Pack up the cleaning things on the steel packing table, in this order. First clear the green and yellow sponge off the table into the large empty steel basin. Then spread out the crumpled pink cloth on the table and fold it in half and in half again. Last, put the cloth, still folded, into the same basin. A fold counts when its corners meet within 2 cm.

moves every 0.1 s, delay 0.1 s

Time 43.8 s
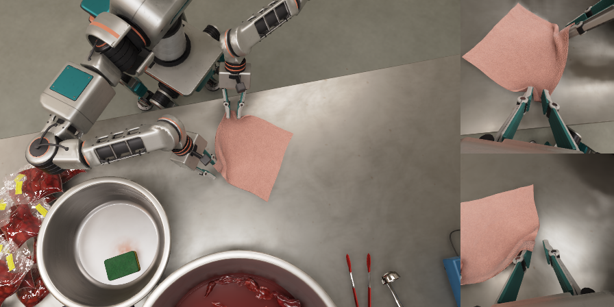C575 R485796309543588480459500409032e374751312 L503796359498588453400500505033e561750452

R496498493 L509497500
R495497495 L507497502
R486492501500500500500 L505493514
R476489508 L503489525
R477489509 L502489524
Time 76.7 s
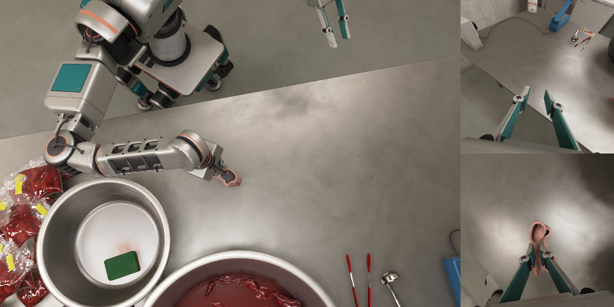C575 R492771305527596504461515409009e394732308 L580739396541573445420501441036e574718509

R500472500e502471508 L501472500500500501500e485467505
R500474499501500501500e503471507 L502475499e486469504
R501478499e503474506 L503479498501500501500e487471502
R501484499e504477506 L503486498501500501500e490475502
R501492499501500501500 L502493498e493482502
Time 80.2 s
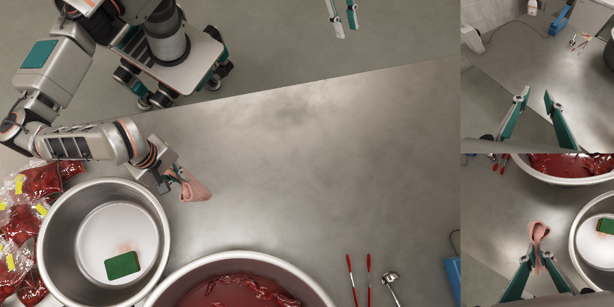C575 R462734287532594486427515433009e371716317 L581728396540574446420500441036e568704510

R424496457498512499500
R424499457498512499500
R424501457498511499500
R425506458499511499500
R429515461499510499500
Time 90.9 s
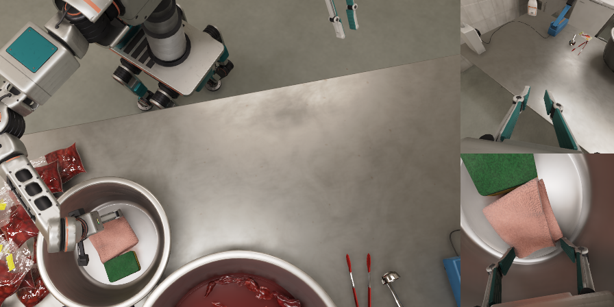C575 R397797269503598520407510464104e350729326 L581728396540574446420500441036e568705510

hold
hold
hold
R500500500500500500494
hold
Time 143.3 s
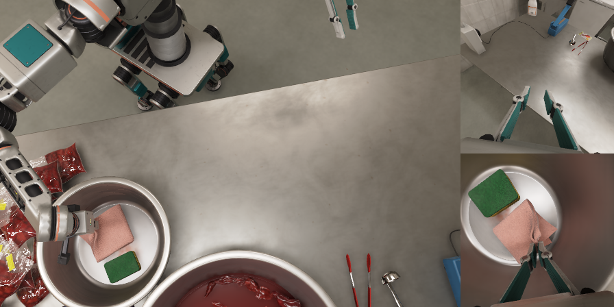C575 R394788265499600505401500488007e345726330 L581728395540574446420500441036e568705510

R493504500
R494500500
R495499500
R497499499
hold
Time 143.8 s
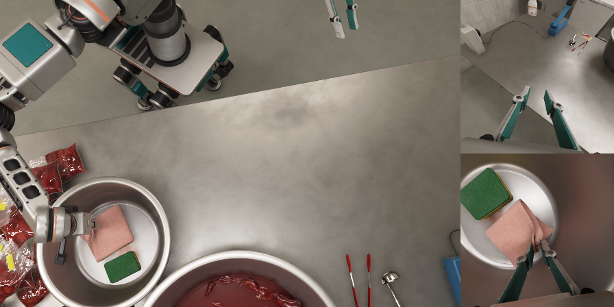C575 R391789265499600505401500490019e344726330 L581728395540574446420500440036e568705510

R499500500
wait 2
R499501502
R500501504500500500491
R501502505500500500491
R503502504500500500491
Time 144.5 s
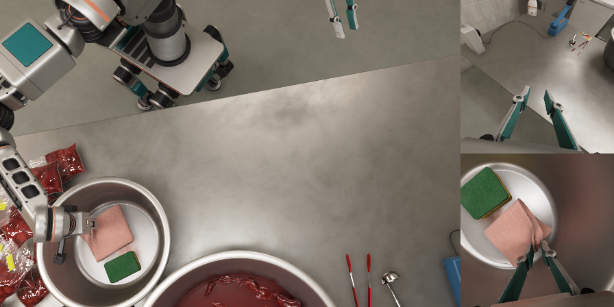C575 R391789265499600505401500490012e343726331 L581728395540574446420500440036e568705510

R504502502500500500494
R505501501500500500495
hold
hold
hold
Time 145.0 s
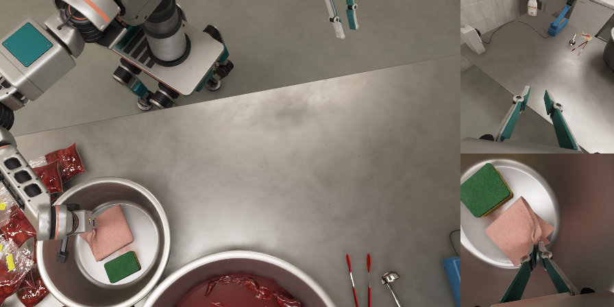C575 R393790266499600505401500490005e343726331 L581728396540574446420500440036e568705510

hold
R501499500500500500516
R501498500
R501497500
hold
R500498503
R500499505e497504501
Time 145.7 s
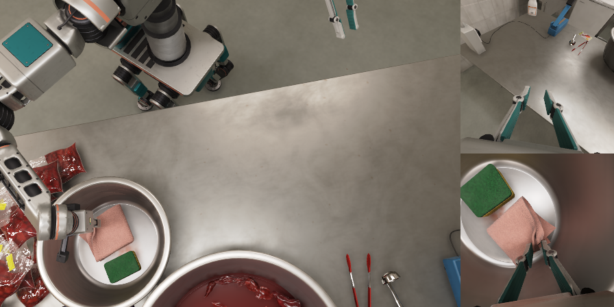C575 R393789266499600505401500490022e344726331 L581728395540574446420500441036e568705510

R499499507
R499500507500500500490
R499501505500500500490
R499502503500500500478
R500502501
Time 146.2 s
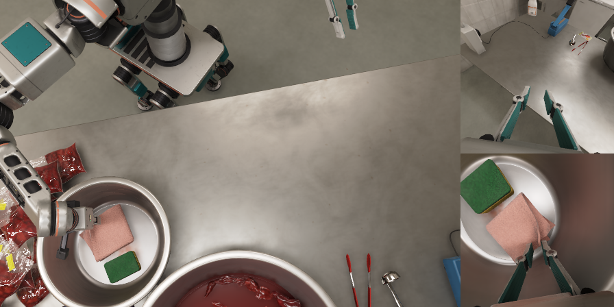C575 R393789268499600505401500490017e342727332 L581728396540574446420500440036e568704510

hold
hold
R500500500
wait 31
R504483496494497499500
R508466493488494497500
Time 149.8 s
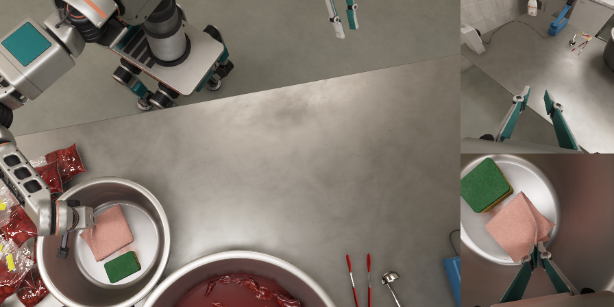C575 R393788268500600503401500488003e342727332 L581728395540574446420500441036e568704510

R511451490482491496500
R512446490480490495500
R513444489479490495500
R514444488480490494500
R516444490480490494500e490504509
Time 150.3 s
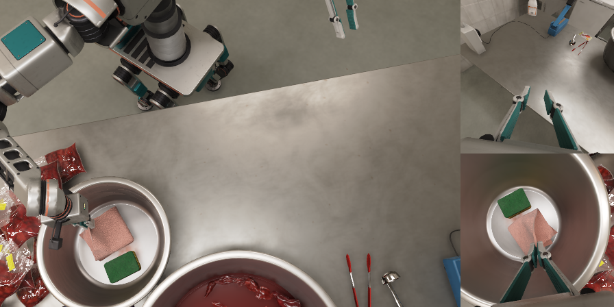C575 R398769264506598479403501477002e337726337 L581728395540574446420500440036e568704510

R518444492480489493500
R521444495479488492500
R524444497479488491500
R529442500478487490500
R533440503478486489500e495508505
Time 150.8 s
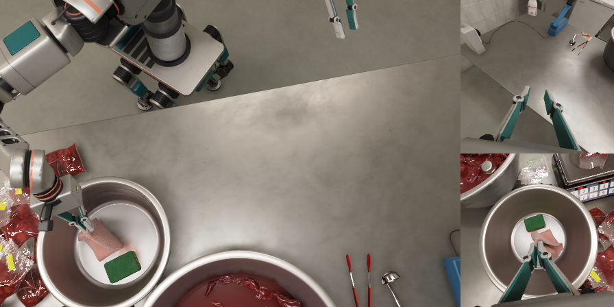C575 R406747262521587456408502462002e334727339 L581728395540574446420500440036e568704510

R537440506478486488500e499508502
R540441509478485487500e501510500
R543443511480485487500
R547446514481484487500
R549450517483485488500
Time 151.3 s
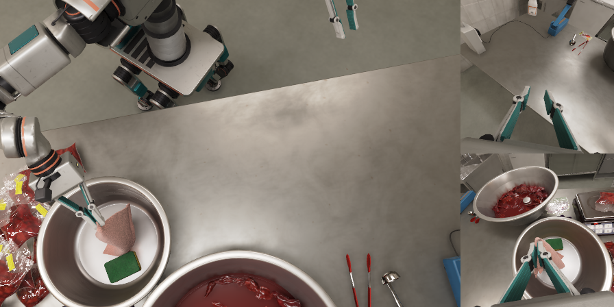C575 R421725265543567440417503444002e334730339 L581728396540574446420500440036e568705510

R552455519484485489500
R555461521487486491500
R555466522489487493500
R556472524492488494500
R556478525495488496500
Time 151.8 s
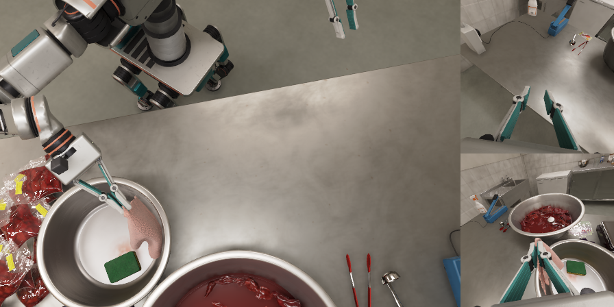C575 R442709272561551439429500430002e340728334 L581728395540574446420500440036e568705510

R557484526497489497500
R558487527498490498500 L496500498
R558490527499491499500 L477502490498502499500
R558491528500492500500 L454503480496504497503
R558492527501493501500 L435504471494505496500
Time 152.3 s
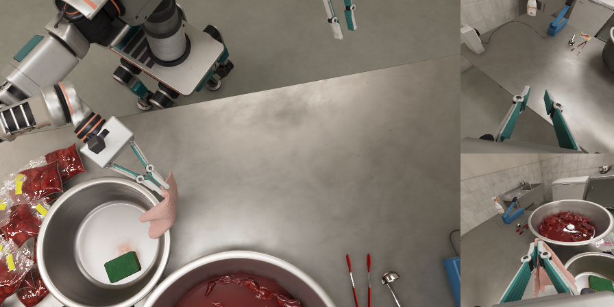C575 R465704283569548446438500421002e352723325 L576728393540573444419500442036e568705508

R557493526502495502500e547481479 L426504467493505495500
R554493524502497502500e549480480 L424505466493505496500
R549494523502498503500e546479484 L423505466492506496500
R544495521503499503500e546479487 L422506466492506496500
R540496519503500503500 L422505465492506496503e480491453
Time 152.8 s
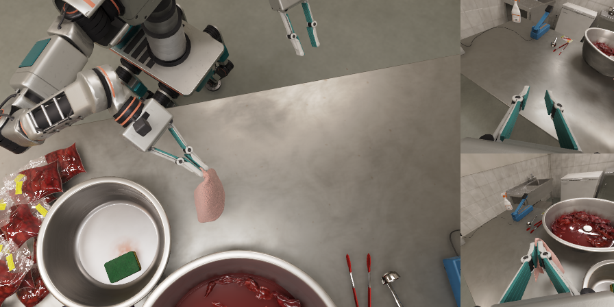C575 R485702292570552450442500419002e370716317 L547730381540565435415500447039e564703494

R538496517503502504500 L422505465493506496500e474478454
R537495517503503504500 L422504466493506496500e467470455
R538496517503504505500 L422505467493506495500e460463455
R538496517504504505500 L426505468493506496500e456462458
R538497517504505505500 L445504477495505497500e465471470
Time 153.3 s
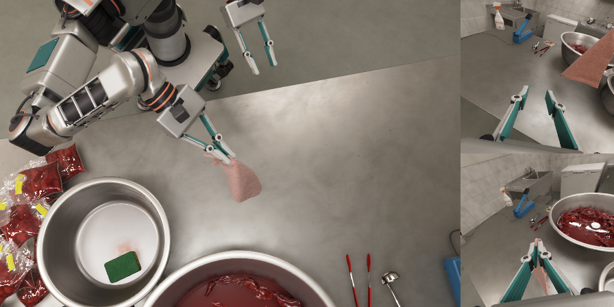C575 R500700298565558451439501421002e388708314 L517732367539556426411500454042e550692476

R537497517504505506500 Le479484483
R538497517504506506500
R539497518504506506500
R538497517505506506500
R535497516504506506500
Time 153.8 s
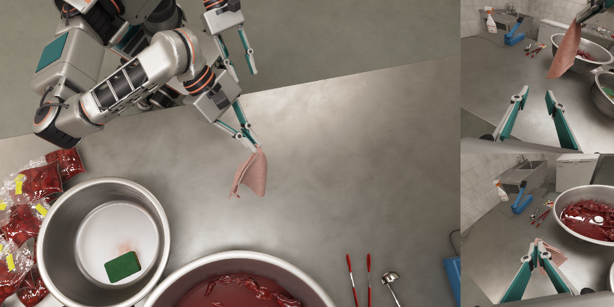C575 R516699305555567450433500426002e408698317 L509733364537553424410500456042e545688471

R526497512503504504500
L500500500
hold
hold
hold
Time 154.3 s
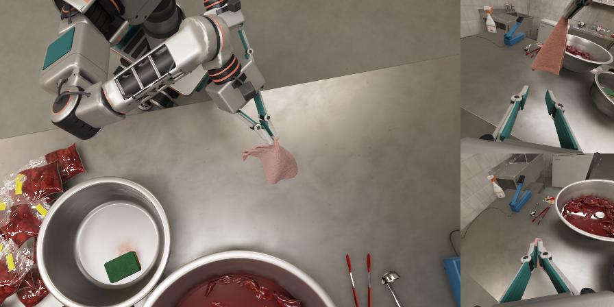C575 R521698307552569450431500428002e416693320 L508733364537553424410500456042e545688472

hold
hold
hold
hold
hold
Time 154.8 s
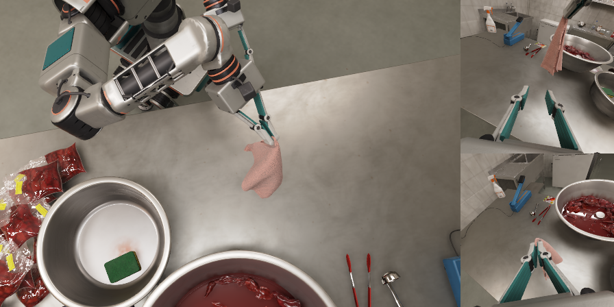C575 R521698307552569450431500428002e416693320 L509733364537553424410500456042e545688472

hold
R499500499
hold
hold
R500501500 L500501500
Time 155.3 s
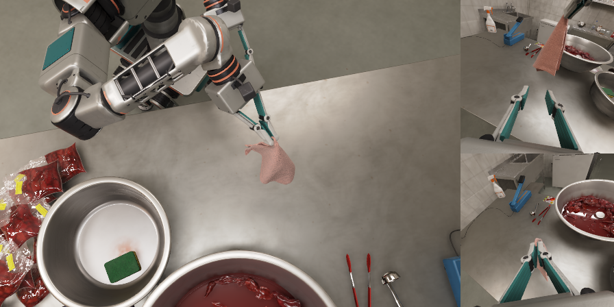C575 R521698307552569450431500428002e416693319 L509733364537553424410500456042e545688472

R501507499501501501500e502504499 L501506500e502510498
R502517499e504512497 L501516499500500501500e506521495
R504528498e504522494 L502527499e510531491
R504536497501500501500e504528492 L503534498501500501500e511536489
R503539497e504532490 L502537498e512539487
